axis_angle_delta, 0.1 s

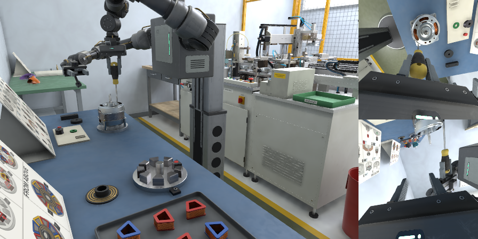R 506 -152 240, -17 98 -6, -98 -17 0, 55. L 364 -30 251, 0 0 -100, 92 -38 0, 32. Base. Camera 595 1175 390, -40 -87 -30, -91 42 -1

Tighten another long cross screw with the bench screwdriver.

right position: 0.0 0.0 0.0; rotation: 0.37 -0.67 0.64 0.1
left position: 0.0 0.0 -0.4; rotation: 0.00 0.00 1.00 8.0; gripper: 0.0
base: 0.0 0.0 0.0
